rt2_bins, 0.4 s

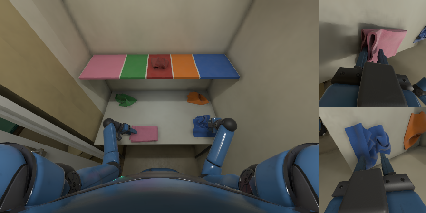R 450 -371 970, 42 0 -91, 91 0 42, 45. L 440 215 853, 2 -61 -79, 3 -79 62, 33. Base. Head 0 54. Camera 102 -1 1697, 58 0 -81, 0 -100 0

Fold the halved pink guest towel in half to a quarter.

0 128 128 128 128 128 128 132 128 132 127 116 128 128 227 128 128 128 128 128
